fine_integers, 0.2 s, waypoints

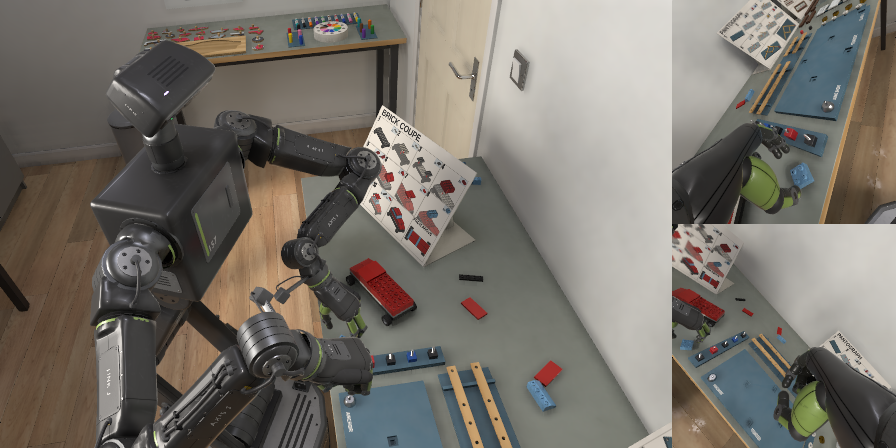R 441 -272 324, -1 0 -100, 77 64 0, 0, tips 17 37 106, 18 57 108, 6 43 74, -10 40 66, -22 39 60. L 349 -4 71, 0 0 -100, -97 25 0, 48, tips 15 -15 124, 24 -78 125, 6 -78 125, -10 -40 66, -21 -39 59. Base. Camera 585 -675 1061, -24 70 -68, 96 28 -5
44116,-27228,32439,-13259,-28411,-25,0,1719,3703,10648,1834,5741,10822,615,4335,7424,-1006,4010,6590,-2156,3922,5969,34891,-436,7100,19184,-24861,-74,4782,1498,-1541,12415,2363,-7831,12516,599,-7816,12489,-968,-4015,6610,-2144,-3907,5948,0,0,0

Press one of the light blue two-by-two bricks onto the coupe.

44123,-27114,32468,-13222,-28462,-41,22,1751,3642,10715,1759,5795,10900,591,4363,7379,-1011,4011,6591,-2076,3910,5946,34935,-386,6730,19158,-24888,-38,4854,1510,-1479,12414,2359,-7859,12513,595,-7833,12486,-1043,-3990,6578,-2050,-3912,5945,-76,-20,-7
